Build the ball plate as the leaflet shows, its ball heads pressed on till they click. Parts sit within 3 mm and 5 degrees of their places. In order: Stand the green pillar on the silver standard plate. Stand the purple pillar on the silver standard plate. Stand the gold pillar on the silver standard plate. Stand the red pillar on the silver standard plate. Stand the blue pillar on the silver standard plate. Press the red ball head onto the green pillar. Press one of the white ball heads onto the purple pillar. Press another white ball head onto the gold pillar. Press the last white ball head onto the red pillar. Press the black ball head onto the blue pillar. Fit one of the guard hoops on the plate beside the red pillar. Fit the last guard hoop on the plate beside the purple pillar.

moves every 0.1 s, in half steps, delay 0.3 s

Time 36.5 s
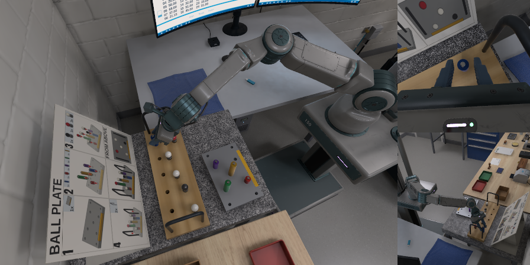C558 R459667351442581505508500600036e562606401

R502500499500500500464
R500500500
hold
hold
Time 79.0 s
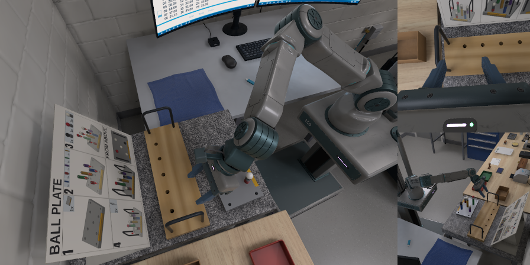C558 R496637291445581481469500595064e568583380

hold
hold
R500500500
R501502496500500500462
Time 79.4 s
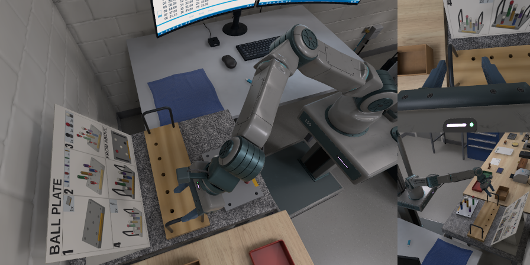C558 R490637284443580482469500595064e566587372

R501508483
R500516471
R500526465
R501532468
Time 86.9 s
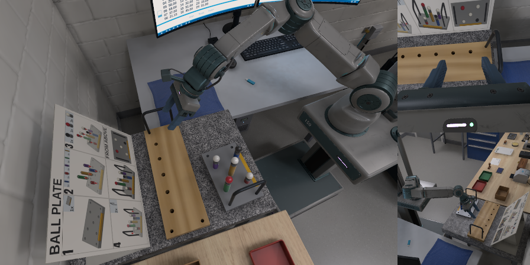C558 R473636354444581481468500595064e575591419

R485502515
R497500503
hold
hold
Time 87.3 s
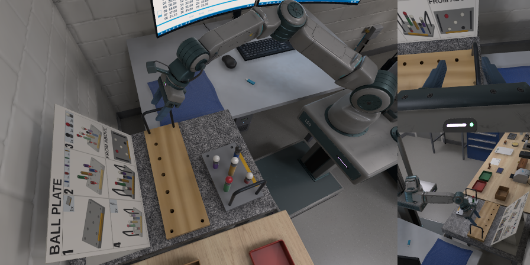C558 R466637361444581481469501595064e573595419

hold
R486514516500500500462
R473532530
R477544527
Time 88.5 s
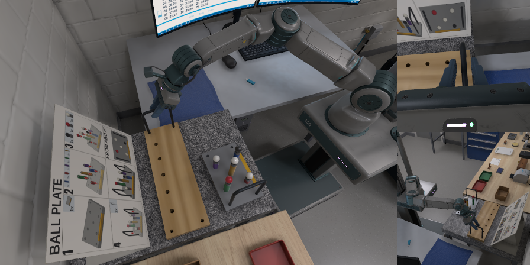C558 R461646366444581481469500595024e571600420

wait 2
R500486500
R500472500
R502454499
R506448498e505482496
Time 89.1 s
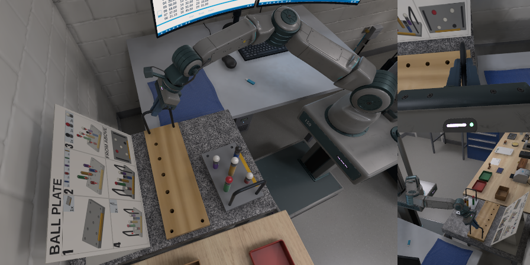C558 R461645366444581481469501595009e571600419

R534460486e518474512
R563482474e533468530
R588494465501498502500
R595496461500496500500
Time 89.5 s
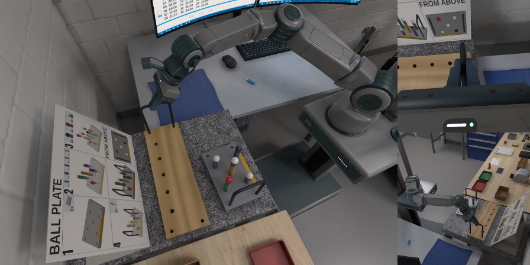C558 R464636365444581481469500595009e573595419

R599498460
R599498460499496498500
R599498460498496501500
R597498460e539464514
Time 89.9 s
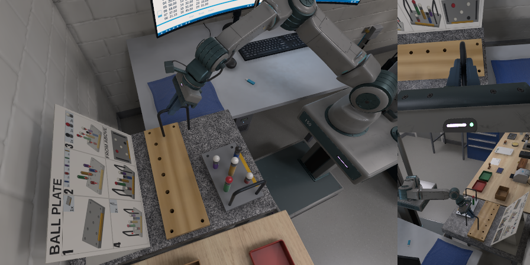C558 R483635357443580481468500595009e582586426

R597498460500496500500e536466509
R597496460e537464504
R597496460499496498500
R591500462
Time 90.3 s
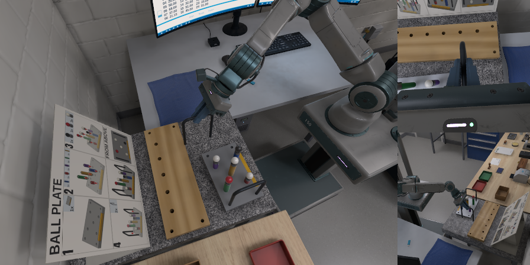C558 R504635348443580479465500594009e591578429

R567512473
R541522482500498500500
R517518493
R505506496
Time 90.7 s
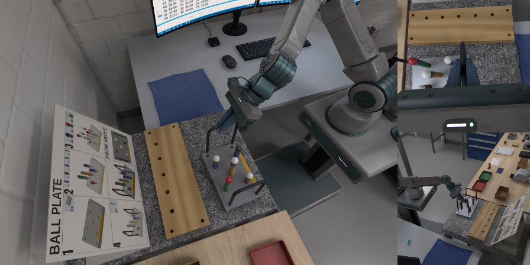C558 R522635340444580478464501593009e598571428

hold
hold
R487504506
R476510511
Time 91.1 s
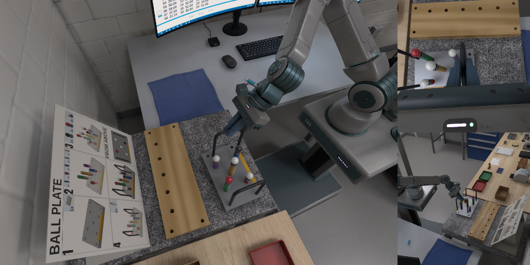C558 R524638339444580477463501593009e598570428

R476512511
R483510507
R493508504
R498510501
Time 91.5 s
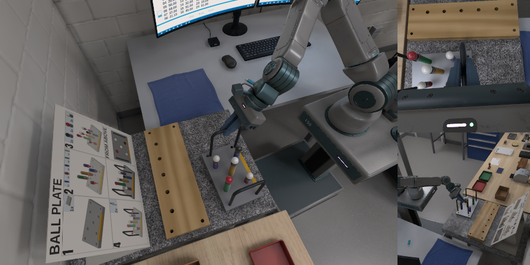C558 R521639341444580477463501593009e596572428

R500514500e493510504
R500518500
R501522502
R502524499
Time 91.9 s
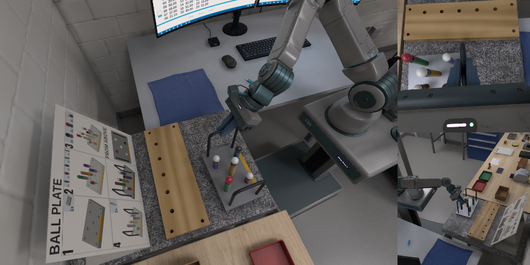C558 R520642341444580477463500593009e595574429

R502516499
hold
hold
R500506500500500500517
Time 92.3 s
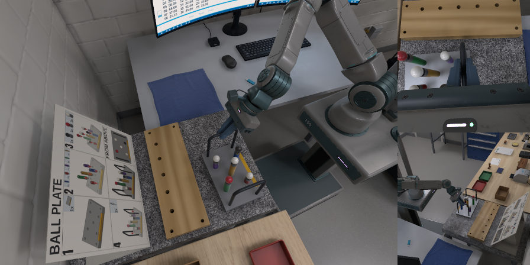C558 R520645341444580477463501593009e594575429

hold
R500502500
hold
R502484501
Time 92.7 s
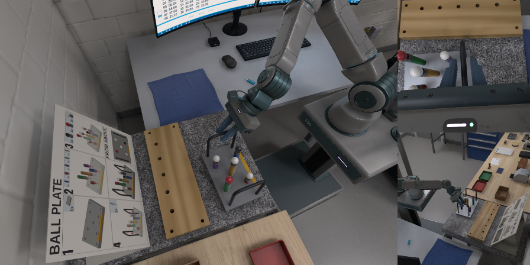C558 R520646341444580477463501593026e593575429

R502460499
R507436504500500500540e526480505
R519420509500500500540e539478512
R526422511500500500540e541478513
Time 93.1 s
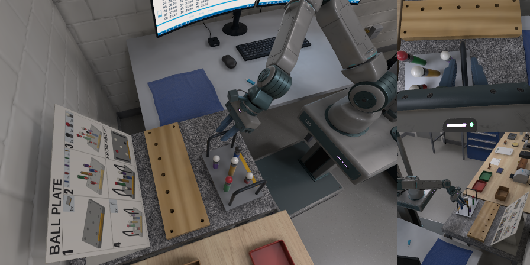C558 R520643341444580477463501593026e595573429

R526436509500500500511
R516462506
R507484502
hold
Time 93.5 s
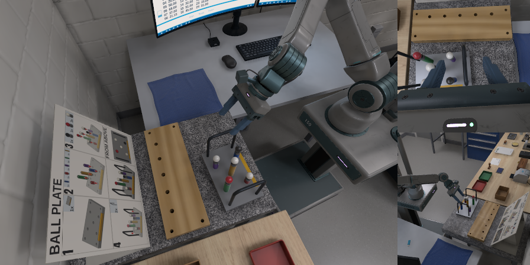C558 R525627343444579477463501593070e603569431

hold
hold
hold
hold
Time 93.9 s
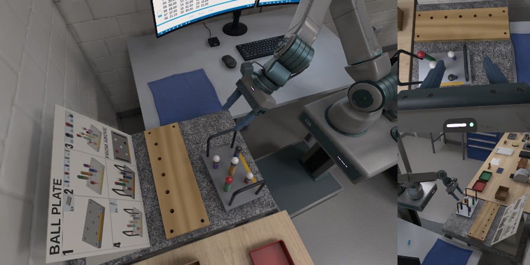C558 R526625344444580477463501593070e604568431

hold
hold
hold
hold
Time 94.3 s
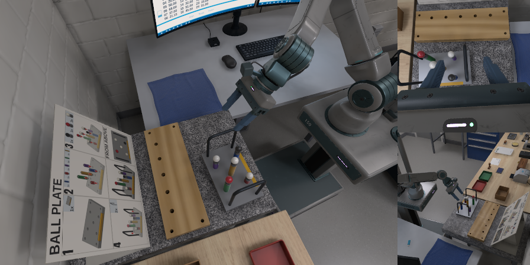C558 R526625344444579477463501593070e604568431

hold
hold
hold
hold
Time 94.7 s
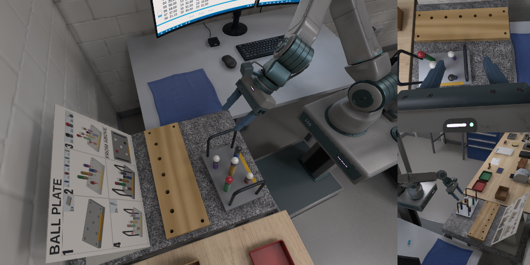C558 R526625344444579477463501593070e604568431

done
